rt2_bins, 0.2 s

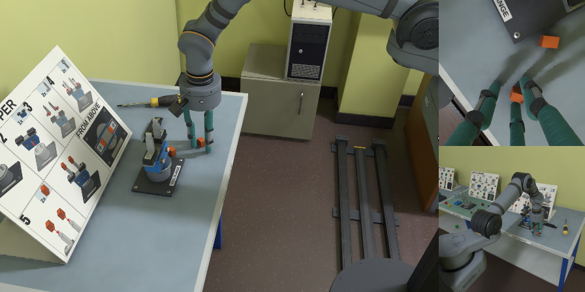R 640 -87 18, 0 0 -100, 97 25 0, 36. Base. Camera 436 707 733, 15 -73 -67, -98 -19 -1

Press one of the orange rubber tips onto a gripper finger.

0 128 128 128 128 128 128 184 128 128 128
